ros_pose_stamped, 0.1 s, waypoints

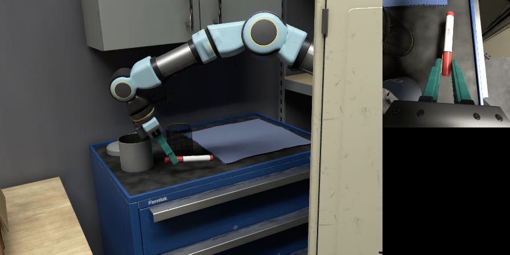R 767 -84 53, -35 -29 -89, -57 82 -4, 19. Camera 339 890 471, 34 -89 -30, -94 -34 -6
pose: {position: {x: 0.7672, y: -0.0838, z: 0.0531}, orientation: {x: 0.287, y: -0.929, z: 0.088, w: 0.215}}
gripper: {position: 0.0187}

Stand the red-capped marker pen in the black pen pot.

pose: {position: {x: 0.7753, y: -0.1006, z: 0.1153}, orientation: {x: 0.229, y: -0.966, z: 0.072, w: 0.090}}
gripper: {position: 0.0000}
